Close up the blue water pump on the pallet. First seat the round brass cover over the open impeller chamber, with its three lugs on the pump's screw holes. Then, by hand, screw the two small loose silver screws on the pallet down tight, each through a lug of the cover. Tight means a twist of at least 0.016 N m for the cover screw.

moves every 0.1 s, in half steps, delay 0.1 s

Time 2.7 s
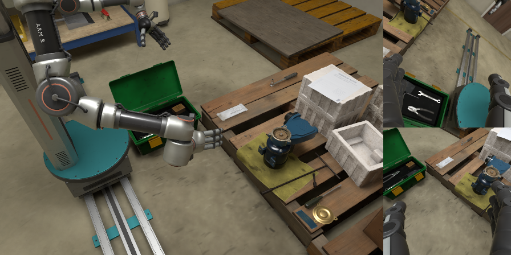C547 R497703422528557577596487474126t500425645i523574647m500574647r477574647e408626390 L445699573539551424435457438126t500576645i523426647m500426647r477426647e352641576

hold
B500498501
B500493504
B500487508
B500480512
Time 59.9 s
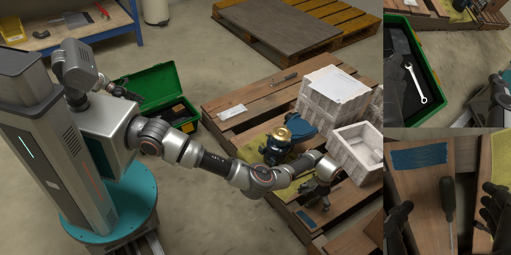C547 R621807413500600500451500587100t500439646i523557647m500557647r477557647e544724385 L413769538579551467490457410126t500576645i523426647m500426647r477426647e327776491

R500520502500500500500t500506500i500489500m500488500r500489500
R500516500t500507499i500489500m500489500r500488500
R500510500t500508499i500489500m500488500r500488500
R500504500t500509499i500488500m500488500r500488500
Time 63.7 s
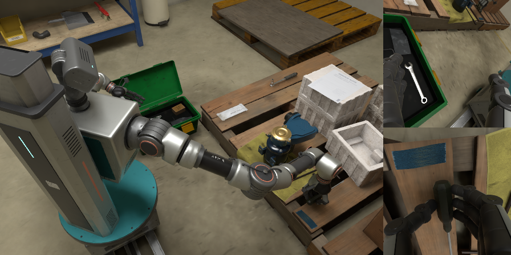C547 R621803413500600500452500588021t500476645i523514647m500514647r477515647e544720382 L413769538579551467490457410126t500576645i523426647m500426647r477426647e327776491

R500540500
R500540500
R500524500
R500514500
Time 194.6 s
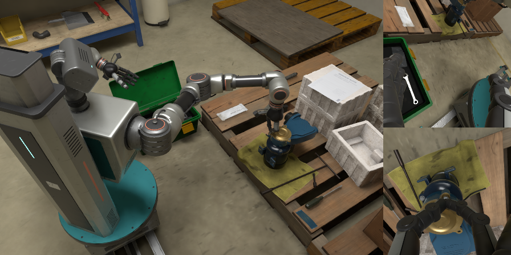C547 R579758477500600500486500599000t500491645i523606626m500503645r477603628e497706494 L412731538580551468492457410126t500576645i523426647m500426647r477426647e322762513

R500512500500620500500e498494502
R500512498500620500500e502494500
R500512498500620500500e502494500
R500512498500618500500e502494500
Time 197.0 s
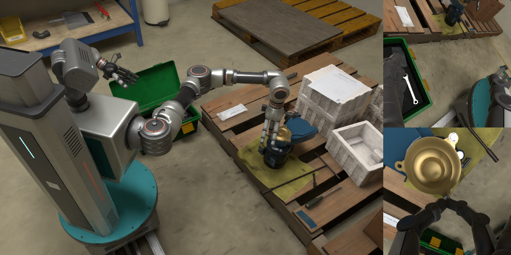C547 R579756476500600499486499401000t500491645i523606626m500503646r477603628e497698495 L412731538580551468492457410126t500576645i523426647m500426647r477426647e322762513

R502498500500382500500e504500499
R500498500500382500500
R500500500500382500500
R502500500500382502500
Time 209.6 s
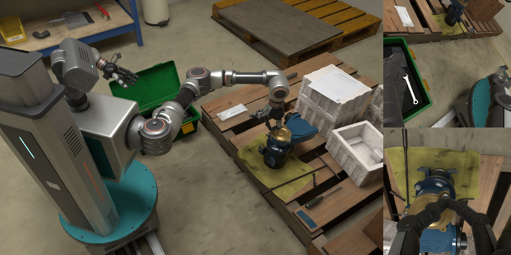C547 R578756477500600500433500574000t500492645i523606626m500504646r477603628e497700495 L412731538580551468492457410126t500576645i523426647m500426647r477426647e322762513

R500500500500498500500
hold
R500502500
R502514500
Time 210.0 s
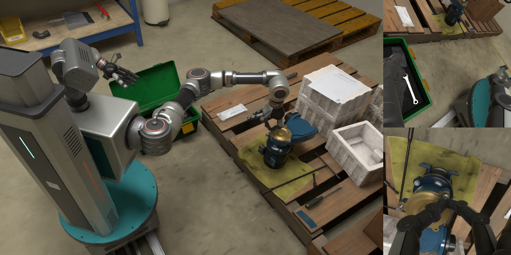C547 R578756477500600499426500567000t500492645i523606626m500504646r477603628e497701495 L412731538580551468492457410126t500576645i523426647m500426647r477426647e322762513

R502526498500508500500
R502522498500550500500e498504500
R502512500500594498500e498492502
R502512500500614500500
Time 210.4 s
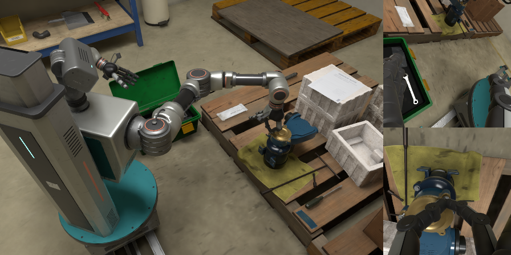C547 R578759477501600500454501589000t500491645i523606626m500503645r477603628e497701495 L412731538580551468492457410126t500576645i523426647m500426647r477426647e322762513

R502512498500618500500
R502512498500620500500
R500510498500620500500e502494500
R500510498500620500500e502492500
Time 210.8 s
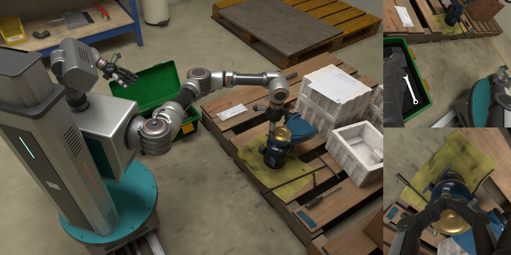C547 R579759477500600499531500595000t500491645i523606626m500503645r477603628e497700494 L412731538580551468492457410126t500576645i523426647m500426647r477426647e322762513

R500512498500618500500e500498500
R500512498500618500500
R500510498500620500500
R498510500500620500500
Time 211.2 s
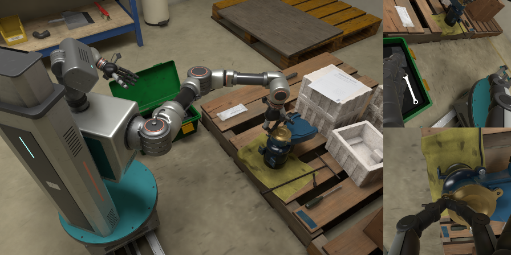C547 R579759476500600499593500536000t500491645i523606626m500503645r477603628e498699494 L412731538580551468492457410126t500576645i523426647m500426647r477426647e322762513

R498512500500618500500e496498501
R498512500500618500500e502492500
R498510500500620500500
R498510500500620500500
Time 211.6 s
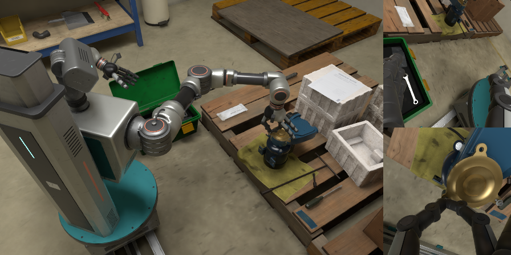C547 R579759476500600499586499449000t500491645i523606626m500503645r477603628e498698494 L412731538580551468492457410126t500576645i523426647m500426647r477426647e322762513

R498512502500618500500
R498510502502618500500e500500500
R500510502502620500500e500496500
R500512502500620500500e500498500
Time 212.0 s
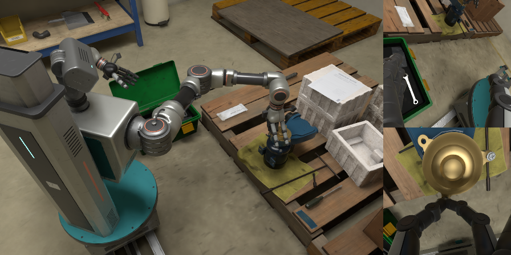C547 R579759476500600500514500401000t500491645i523606626m500503645r477603628e498697495 L412731538580551468492457410126t500576645i523426647m500426647r477426647e322762513

R500512502500618500500e496500501
R500512502500618500500e496500501
R500510502500612500500e496500501
R500500502500570500500
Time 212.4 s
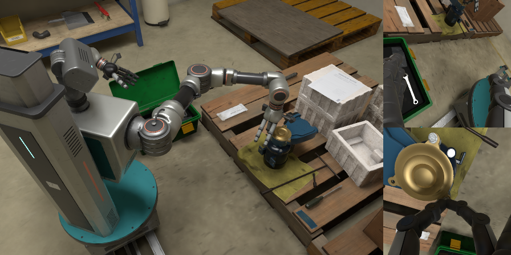C547 R578759476500600499425500434000t500491645i523606626m500503645r477603628e497696495 L412731538580551468492457410126t500576645i523426647m500426647r477426647e322762513

R500492502500516500500
R500490502500454500500
R500492500500406500500
R502496498500386502500e504494499
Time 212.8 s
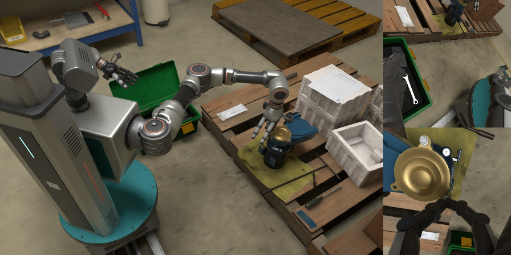C547 R578757476501600500445500417000t500491645i523606626m500503646r477603628e497696495 L412731538580551468492457410126t500576645i523426647m500426647r477426647e322762513

R502496498500382502500
R500496500500382500500
R500498500500382500500
R502498500500382500500e504498499
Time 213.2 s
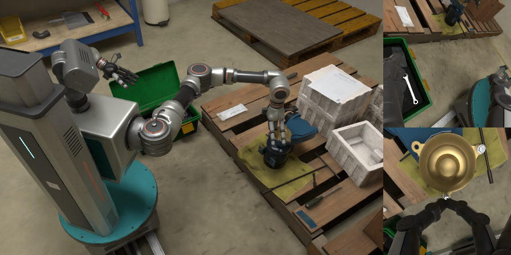C547 R579757476500600499520499402000t500491645i523606626m500503646r477603628e498695495 L412731538580551468492457410126t500576645i523426647m500426647r477426647e322762514

R502498500500382500500
R500500502500382500500
R500502502500382502500e498504500
R500500500500384502500
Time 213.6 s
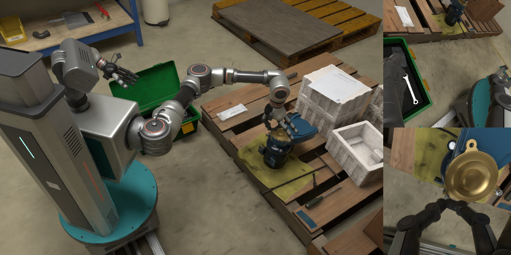C547 R579756477500600500589500455000t500491645i523606626m500503646r477603628e498696495 L412731538580551468492457410126t500576645i523426647m500426647r477426647e322762513

R500500500500384500500e500500500
R500502500500382500500
R500500502500382500500e500502500
R500500500500382500500
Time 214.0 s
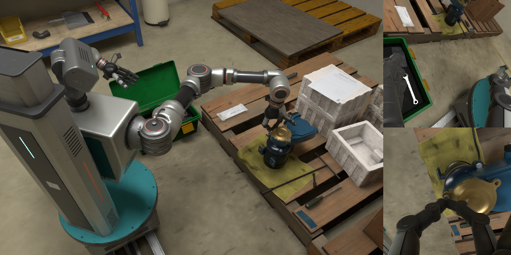C547 R579756477500600500591500541000t500491645i523606626m500503646r477603628e498696495 L412731538580551468492457410126t500576645i523426647m500426647r477426647e322762513

R500500502500382502500e500498500
R500500502500382502500
R498500500500382500500
R498500498500382500500
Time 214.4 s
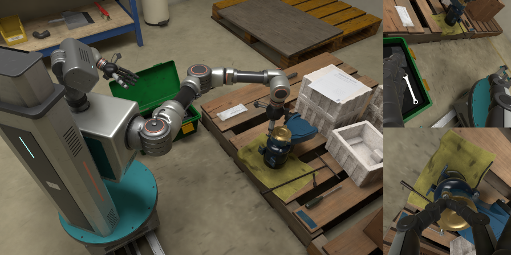C547 R579756477500600500525500597000t500491645i523606626m500503646r477603628e498696495 L412731538580551468492457410126t500576645i523426647m500426647r477426647e322762513

R500500500500382500500e500502500
R500500500500384500500
R498500500498392500500
R498500500498432500500e496500501
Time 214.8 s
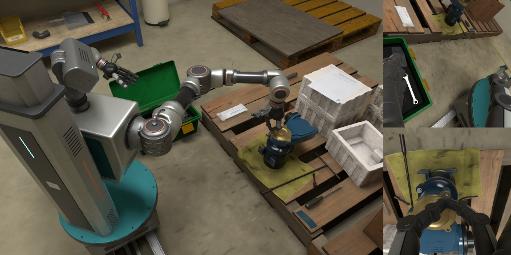C547 R578756477500600500433500574000t500491645i523606626m500503646r477603628e497698495 L412731538580551468492457410126t500576645i523426647m500426647r477426647e322762513

R500500500500476500500
hold
R500502500
R500504500
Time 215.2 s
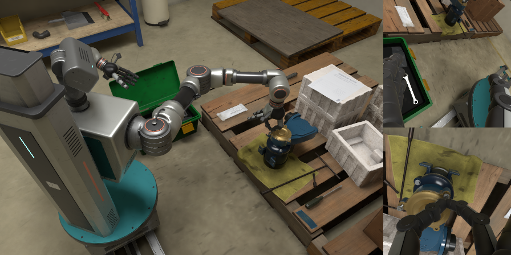C547 R578756477500600500426500567000t500491645i523606626m500503646r477603628e497698495 L412731538580551468492457410126t500576645i523426647m500426647r477426647e322762513

R498516500
R498526502500508500500
R500520502500550500500
R502512502500594500500
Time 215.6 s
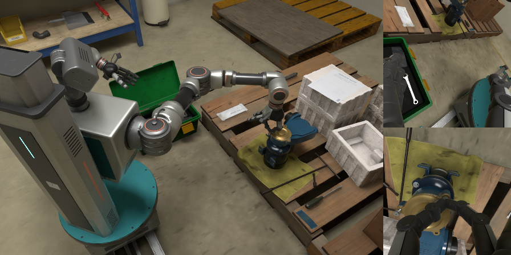C547 R578759477501600500431501572000t500491645i523606626m500503645r477603628e497699495 L412731538580551468492457410126t500576645i523426647m500426647r477426647e322762513

R504512503500614500500e504500499
R504512501500618500500e506492499
R504510501500620500500
R502510500500620500500
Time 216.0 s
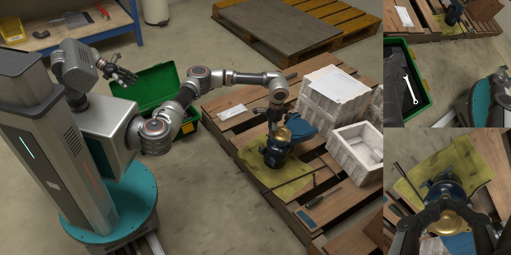C547 R579759477500600499508501600000t500491645i523606626m500503645r477603628e497698495 L412731538580551468492457410126t500576645i523426647m500426647r477426647e322762513

R502510498500618500500
R502510498502618498500e504500499
R502512498502620498500e500496500
R500512498500620500500e500496500
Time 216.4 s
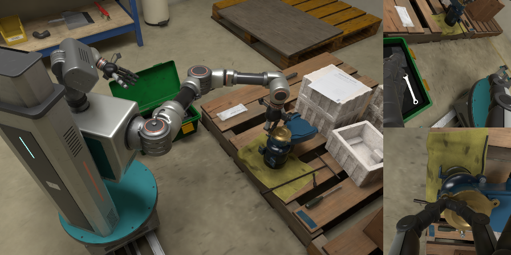C547 R579759477501600500589500546000t500491645i523606626m500502645r477603628e498697495 L412731538580551468492457410126t500576645i523426647m500426647r477426647e322762513

R500510498500620500500
R500510498500618500500
R498510498500618500500
R498510498500620500500e500500500
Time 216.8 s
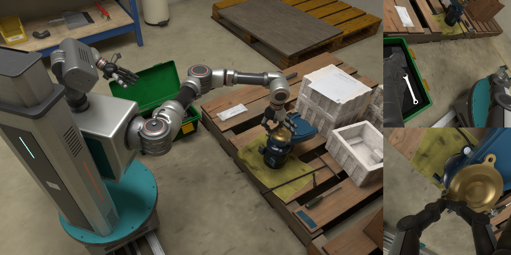C547 R579759476500600500595500470000t500491645i523606626m500503645r477603628e498697494 L412731538580551468492457410126t500576645i523426647m500426647r477426647e322762513

R498510500500620500500e500498500
R498510500500618500500e500500500
R498512500500618500500e496502501
R498512500500620500500e496502501
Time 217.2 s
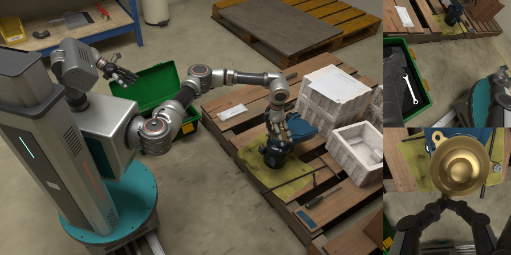C547 R579759476500600499536499407000t500491645i523606626m500503645r477603628e498696495 L412731538580551468492457410126t500576645i523426647m500426647r477426647e322761513

R498510502500620500500e496502501
R498510502500618500500e496500501
R498512502500618500500e496500501
R500510502502612500500e500498500
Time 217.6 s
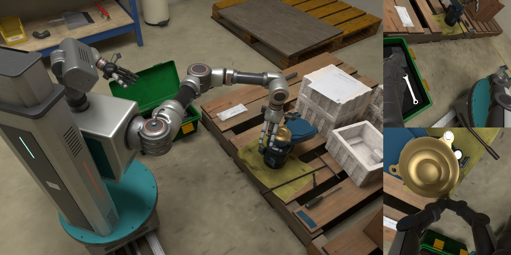C547 R578759476500600499449499414000t500491645i523606626m500503645r477603628e498696495 L412731538580551468492457410126t500576645i523426647m500426647r477426647e322762513

R500500502500570500500
R500492502500516500500
R500490500500454500500
R502492498500406500500
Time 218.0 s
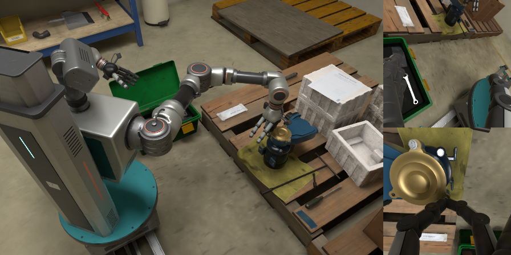C547 R578758476500600500429500430000t500491645i523606626m500503646r477603628e497695495 L412731538580551468492457410126t500576645i523426647m500426647r477426647e322762513

R504496499500386502500
R502496500500382502500e504494499
R502496500500382500500
R502496500500382500500
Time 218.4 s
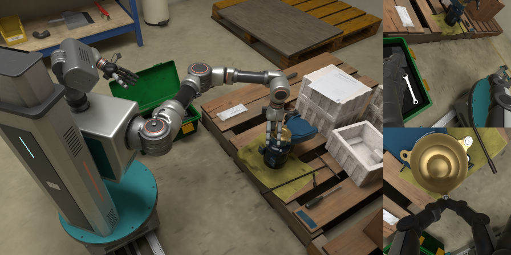C547 R579757476500600500498500400000t500491645i523606626m500503646r477603628e498694495 L412731538580551468492457410126t500576645i523426647m500426647r477426647e322762513

R502500500500382500500e500496500
R502500500500382500500
R502498502500384500500
R502502502500384502500
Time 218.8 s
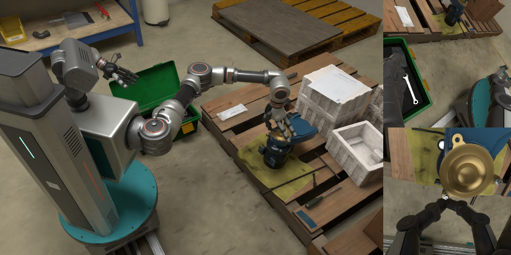C547 R579756476500600499577499436000t500491645i523606626m500503646r477603628e498694495 L412731538580551468492457410126t500576645i523426647m500426647r477426647e322762513

R502500502500382502500e504500499
R500500502500382500500
R499500504500382500500
R500500502500382500500e500498500
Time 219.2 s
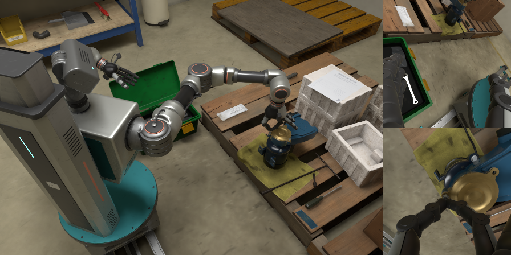C547 R579757477500600500598500520000t500491645i523606626m500503646r477603628e498695495 L412731538580551468492457410126t500576645i523426647m500426647r477426647e322762514

R500500502500382502500
R498500502500382502500
R498502502500382500500e496504501
R498500500500382500500
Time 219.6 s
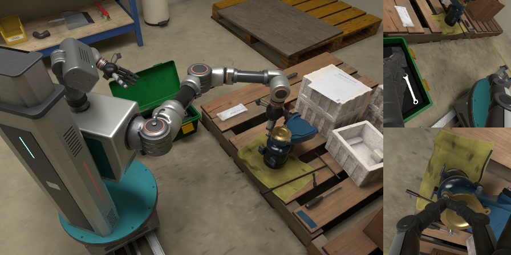C547 R579757477500600500546500589000t500491645i523606626m500503646r477603628e498695495 L412731538580551468492457410126t500576645i523426647m500426647r477426647e322762513

R498500500500382500500e496500501
R498502500500382502500
R496500499500384502500e496498501
R498500498500392500500
